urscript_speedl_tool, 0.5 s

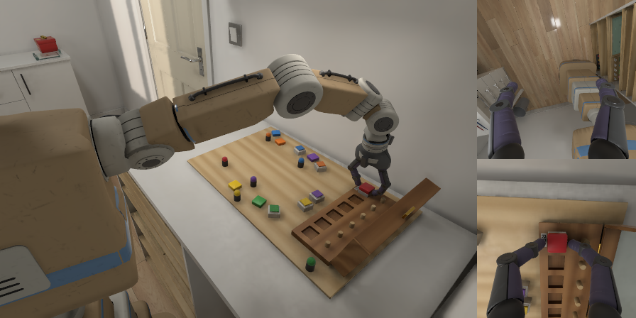R 361 530 607, 15 99 8, 60 -2 -80, 37, tips 0 -26 146, 0 27 147. L -863 327 613, 0 100 0, 92 0 40, 126, tips 0 75 146, 0 -74 147. Base. Camera 577, -1 58 82, 100 1 0

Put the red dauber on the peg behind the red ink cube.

speedl(in_tool([-0.014, -0.036, -0.064, -0.02, -0.01, 0.16]), a=5) # right
rq_move(189) # right
set_thumb([0.000, 0.007, 0.002]) # right
set_index([0.000, -0.009, 0.000]) # right
speedl(in_tool([0.000, 0.000, 0.000, 0.00, 0.00, 0.00]), a=5) # left
rq_move(0) # left
set_thumb([0.000, 0.000, 0.000]) # left
set_index([0.000, 0.000, 0.000]) # left
set_base([0.000, 0.000, 0.000])
